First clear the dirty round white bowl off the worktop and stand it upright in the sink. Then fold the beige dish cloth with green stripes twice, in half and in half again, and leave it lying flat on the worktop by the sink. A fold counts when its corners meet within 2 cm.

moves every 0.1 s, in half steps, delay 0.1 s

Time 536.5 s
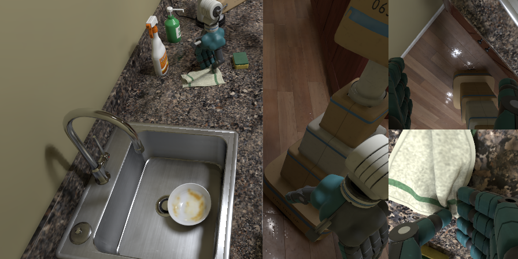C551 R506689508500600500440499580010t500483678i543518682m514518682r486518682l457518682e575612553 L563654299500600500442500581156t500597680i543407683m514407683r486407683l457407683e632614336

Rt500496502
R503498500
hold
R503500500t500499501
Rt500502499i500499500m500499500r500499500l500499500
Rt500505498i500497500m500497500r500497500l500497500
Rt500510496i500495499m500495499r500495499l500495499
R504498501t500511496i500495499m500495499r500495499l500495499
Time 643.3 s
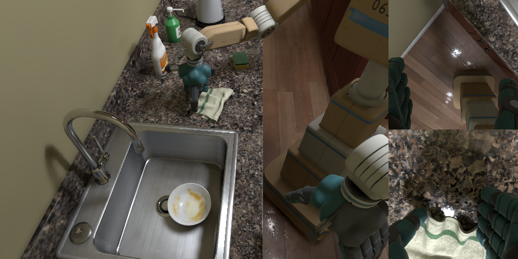C551 R485688451494600503505498600093t500439680i543558683m514558683r486558683l457558683e558634495 L563654299500600500442500581156t500597680i543407683m514407683r486407683l457407683e633614337

hold
hold
Rl500501500
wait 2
R504498501
R504500501500502500500t500498500i500501500m500501500r500501500l500502500
R507500501t500497500l500503500
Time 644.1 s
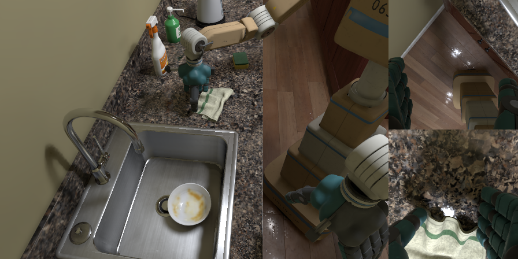C551 R485688451494600503505498600093t500439680i543558684m514558684r486558684l457558684e558634495 L563654299500600500442500581156t500597680i543407683m514407683r486407683l457407683e633614337

R508500500500504500500t500495500i500504500m500504500r500504500l500505500
R510500498501506501500t500494500l500506500
R513500498501506501500t500493500i500504500m500504500r500504500l500507500
R513500498500506500500t500493500i500504500m500504500r500504500l500507500
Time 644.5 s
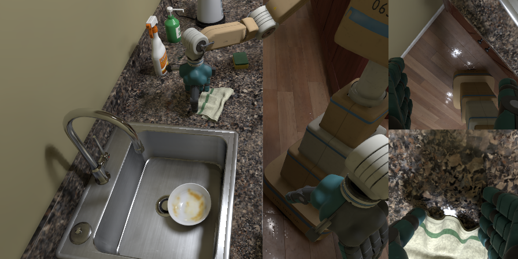C551 R486688451494600503509498600100t500435680i543561684m514561684r486561684l457561684e558634496 L563654299500600500442500581156t500597680i543407683m514407683r486407683l457407683e633614337

R513500498500506500500t500492500i500504500m500504500r500504500l500508500
R514500499500508500500t500492500i500504500m500504500r500504500l500509500
R514500499500508500500t500491499i500504500m500504500r500504500l500510499
R514500499500506500500t500492499i500504500m500504500r500504500l500510499
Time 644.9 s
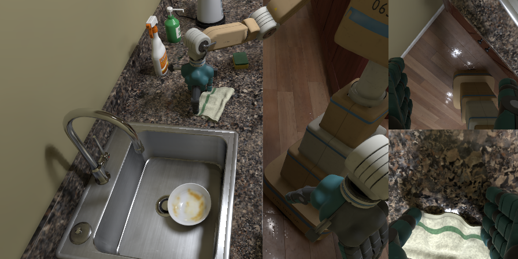C551 R488688451494600503514498599113t500428680i543567684m514567684r486567684l457567684e560635496 L563654299500600500442500581156t500597680i543407683m514407683r486407683l457407683e633614337

R513500498500506500500t500492499i500504500m500504500r500504500l500512499
R513500498
R510500498501504501500t500494500i500502500m500502500r500502500l500511499
R508500500t500496500
